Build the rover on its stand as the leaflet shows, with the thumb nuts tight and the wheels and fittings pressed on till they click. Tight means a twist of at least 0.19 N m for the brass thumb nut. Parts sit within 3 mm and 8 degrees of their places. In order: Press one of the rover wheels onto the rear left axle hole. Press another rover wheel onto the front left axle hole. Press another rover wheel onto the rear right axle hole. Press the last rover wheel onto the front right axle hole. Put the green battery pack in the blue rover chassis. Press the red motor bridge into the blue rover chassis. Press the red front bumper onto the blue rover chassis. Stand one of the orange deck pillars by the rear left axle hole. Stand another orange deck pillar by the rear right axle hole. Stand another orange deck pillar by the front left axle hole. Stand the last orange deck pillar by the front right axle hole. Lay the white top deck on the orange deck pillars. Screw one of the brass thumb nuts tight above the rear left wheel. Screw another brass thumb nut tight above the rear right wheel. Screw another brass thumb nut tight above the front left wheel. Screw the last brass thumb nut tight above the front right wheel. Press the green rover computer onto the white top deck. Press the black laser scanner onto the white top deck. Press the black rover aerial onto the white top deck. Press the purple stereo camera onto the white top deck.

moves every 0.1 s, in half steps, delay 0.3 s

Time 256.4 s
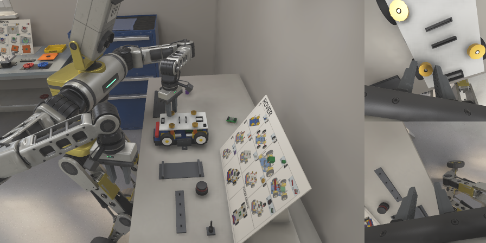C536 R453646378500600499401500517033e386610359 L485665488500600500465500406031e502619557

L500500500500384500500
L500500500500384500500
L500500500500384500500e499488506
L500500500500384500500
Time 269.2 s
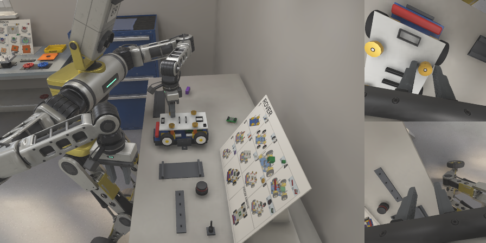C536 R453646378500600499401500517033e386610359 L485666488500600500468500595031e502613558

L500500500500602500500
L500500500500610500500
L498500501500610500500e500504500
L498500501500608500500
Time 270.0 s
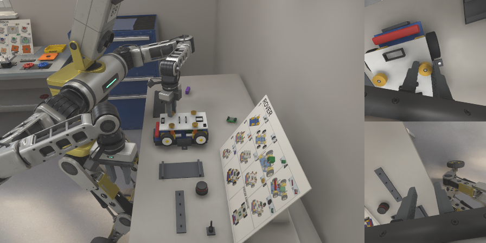C536 R453646377500600499401500517033e386610359 L485666488500600500555500584024e502614558

L500500503500610500500
L500500503502610499500
L500500503502608499500
L503500503500608500500
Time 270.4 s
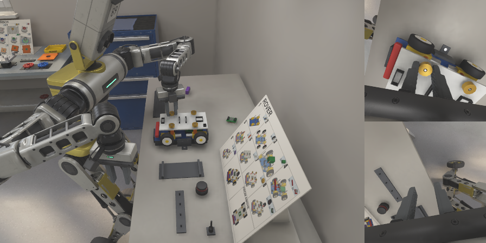C536 R453646377500600499401500517033e386610359 L485666488500600500600500505024e502616558

L503500503500608500500
L503500503502608499500e500500500
L503500503502608499500
L503500503502608499500
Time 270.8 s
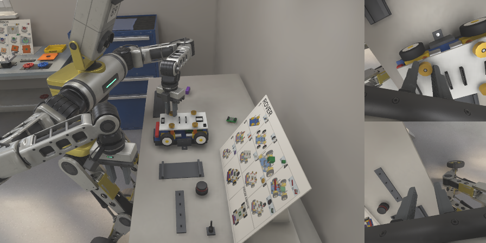C536 R453646377500600499401500517033e386610359 L485666488500600499571500429024e502619558

L501500502500610500500
L498500501500610500500
L498502501500610500500e500502500
L500502503500604500500
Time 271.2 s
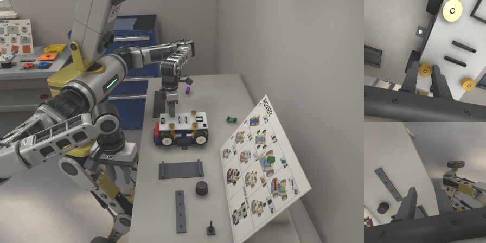C536 R453646378500600499401500517033e386610359 L485666488500600500496500400024e502620558

L500502503500564500500
hold
L501500502
hold
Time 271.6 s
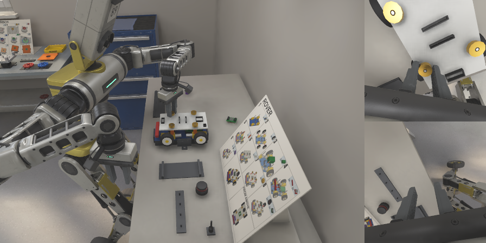C536 R453646377500600499401500517033e386610359 L485666488500600500434500425024e502620558

L501500502500508500500
L501500502500546500500
L501500502502584499500
L501500502502600499500
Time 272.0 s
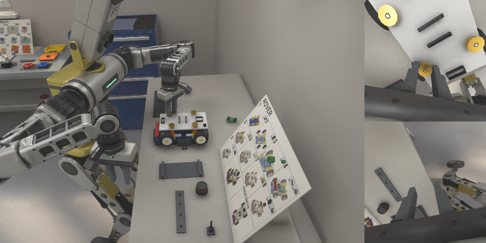C536 R453646378500600499401500517033e386610359 L485666488500600500431500427024e502621558

L501500502500596500500e500498500
L501500502500560500500
hold
hold
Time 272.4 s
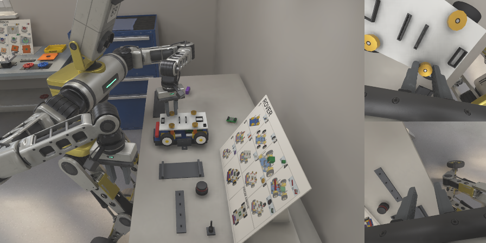C536 R453646378500600499401500517033e386610359 L485666488500600500401500487025e502621557

hold
L500500500500500500510
L502500499500500500509
hold
L500500500
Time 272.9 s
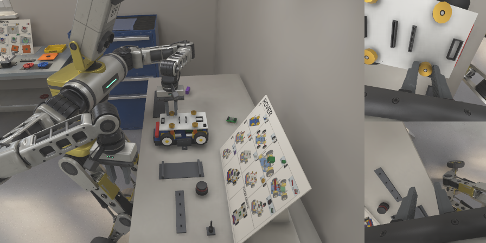C536 R453646378500600499401500517033e386610359 L485666488500600500400500495024e502621557

L501484502
L504454502500496500500
L519446505500476500500
L543468509500450500500
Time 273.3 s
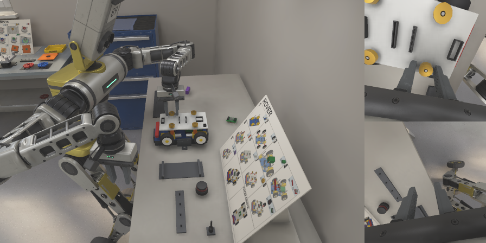C536 R453646378500600499401500517033e386610359 L485665488500600500400500496033e502620557

L560490513500434500500
L565502514500428500500
L565506514500428500525
L564508515500428500500e494496515
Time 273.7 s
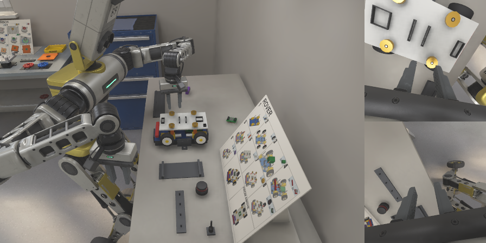C536 R453646378500600499401500517033e386610359 L492657490500600500405500470033e501617560

L564508515502428499500
L564506512500430497500
L564508512499430498500
L564510515500428500500
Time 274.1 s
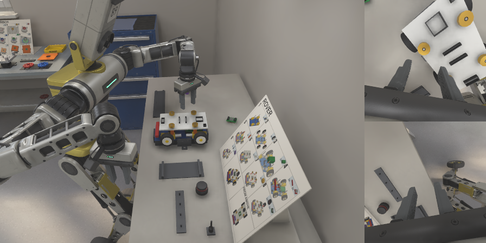C536 R453646378500600499401500517033e386610359 L507658493500600500436500423058e500617564

L564518515500428500500
L564526512500430500500
L565534514502430499500e502504493
L563538514500428497500
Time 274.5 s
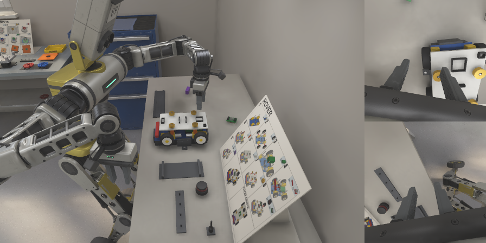C536 R453646378500600499401500517033e386610359 L521660496500600500486500401058e500618564

L563538514499428498500
L565540514500430500500
L565542514500430500500
L563542514500428497500
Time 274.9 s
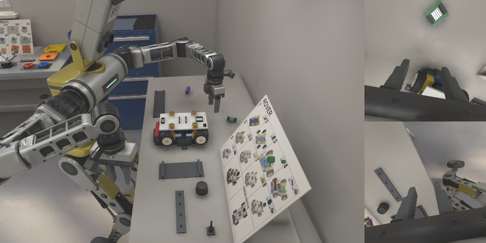C536 R453646378500600499401500517033e386610359 L535668499500600500541500409058e501621562

L557538513500434497500
L547530511500448500500
L532518505500466500500
L514508501500484497500
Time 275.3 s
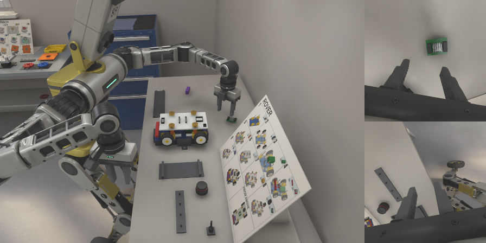C536 R453646378500600499401500517033e386610359 L548676502500600500579500438058e502624558

L503502500
hold
hold
hold
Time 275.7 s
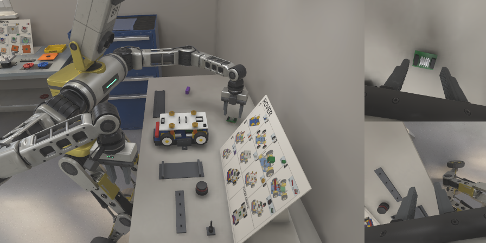C536 R453646378500600499401500517033e386610359 L555681504500600500593500463058e503626554

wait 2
L498508501500500503500
L498516504
L497520503
L498518501e498498504
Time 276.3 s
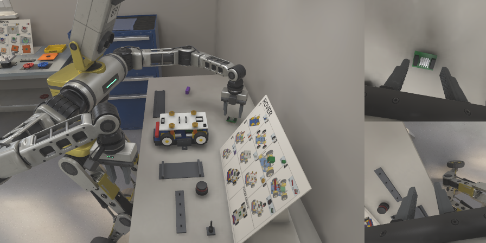C536 R453646378500600499401500517033e386610359 L555681504500600500593500463058e503626554

L500516500
L501512502
L500510500
hold
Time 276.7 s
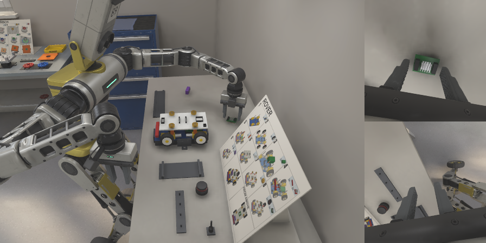C536 R453646378500600499401500517033e386610359 L555685504500600500593500463058e503627554

hold
L500498500500500500460
L500498500500500500460
L500500500500500500460
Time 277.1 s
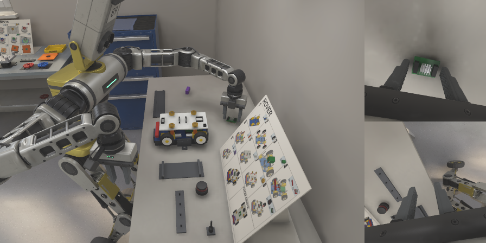C536 R453646378500600499401500517033e386610359 L555687504499600500593500463058e503628554

L500500500500500500490
L500500500500500500490
L500500500500500500490
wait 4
L495470497500496500500
L487442493499486498500
L466432484499464498500
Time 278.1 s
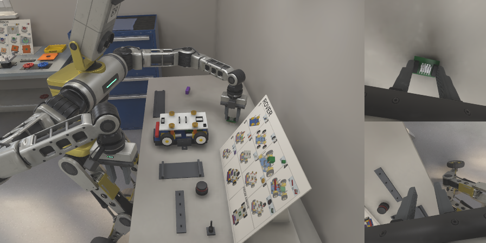C536 R453646378500600499401500517033e386610359 L555686504499600500593500463041e503628554

L443436474500444500500
L431438469501436502500
L430442467501432502500
L430446467500430503500e498478504
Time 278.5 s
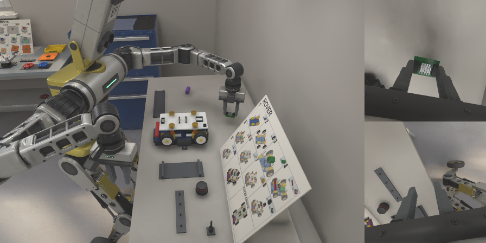C536 R453646378500600499401500517033e386610359 L551676502501600499597499476041e502624556

L430452467498432501500e500472497
L430462467498432501500
L430472467500430503500
L430482467500430503500
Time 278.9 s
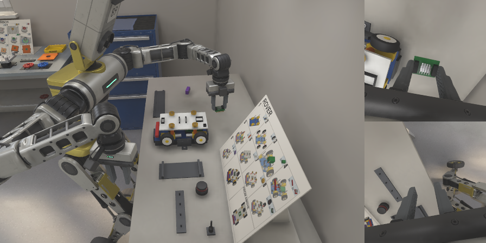C536 R453646378500600499401500517033e386610359 L534662494501600500594499533041e502617558

L430490467501432502500
L431494466500432500500
L431496466498430501500
L431498469498432501500
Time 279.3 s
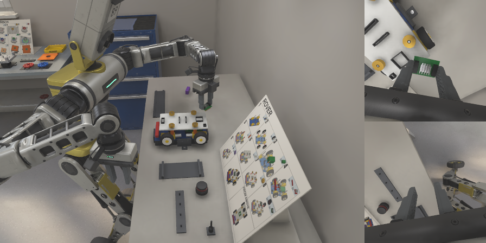C536 R453646378500600499401500517033e386610359 L518656487500600500565500576041e502615555

L435502470500436500500e504488473
L450516476500450500500e503494482
L470528486500468503500
L487522493500484503500
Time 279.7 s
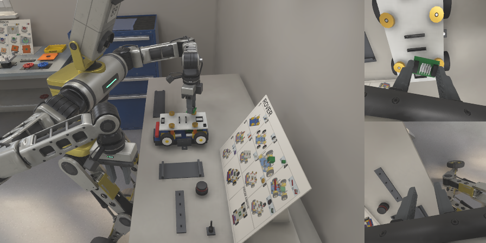C536 R453646378500600499401500517033e386609359 L503656480501600500518500598041e503614550

hold
hold
hold
hold
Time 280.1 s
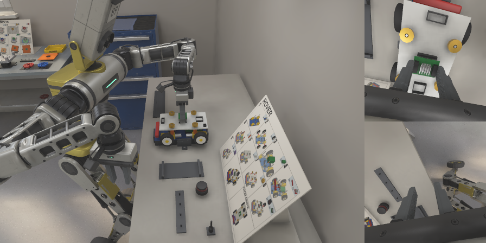C536 R453646378500600499401500517033e386610359 L497660477500600500497500600041e504615548

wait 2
L500504500
L500510503499500498500
L500518503
L501522502
